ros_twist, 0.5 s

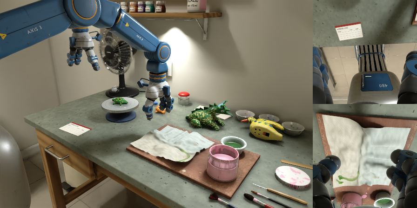R 620 -225 137, 0 0 -100, 100 1 0, 69, tips 0 -47 116, 15 45 118, -15 45 117. L 514 50 298, 0 0 -100, 0 -100 0, 115, tips 0 72 116, 15 -71 117, -15 -71 117. Camera -23 -741 491, 72 59 -37, 63 -78 -1

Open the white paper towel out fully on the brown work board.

right_twist: {linear: {x: 0.004, y: -0.034, z: -0.035}, angular: {x: 0.00, y: 0.00, z: -0.04}}
right_gripper: {position: 0.069}
right_thumb: {thumb_x: 0.000, thumb_y: 0.002, thumb_z: 0.000}
right_index: {index_x: 0.000, index_y: 0.000, index_z: 0.000}
right_middle: {middle_x: 0.000, middle_y: 0.000, middle_z: 0.000}
left_twist: {linear: {x: 0.000, y: 0.000, z: 0.000}, angular: {x: 0.00, y: 0.00, z: 0.00}}
left_gripper: {position: 0.115}
left_thumb: {thumb_x: 0.000, thumb_y: 0.000, thumb_z: 0.000}
left_index: {index_x: 0.000, index_y: 0.000, index_z: 0.000}
left_middle: {middle_x: 0.000, middle_y: 0.000, middle_z: 0.000}
